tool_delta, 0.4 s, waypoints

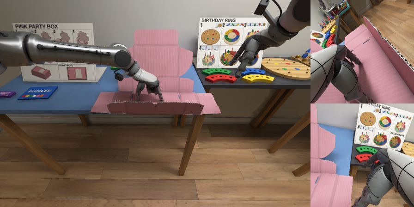R 289 220 449, -33 94 0, 34 12 93, 73, tips 9 -10 133, 16 112 134, 7 47 80, -11 43 71. L -25 388 471, 0 100 0, -100 0 -8, 64, tips 10 4 134, 16 -106 136, 7 -47 73, -11 -45 64. Base. Head 0 41. Camera 1204, 0 66 75, 100 0 0

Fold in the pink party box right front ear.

R516495512508537545499t500500500i500500500m500500500r501500500 L500501509500501500485t500494501i500506501m500499498r500499499 B500500500
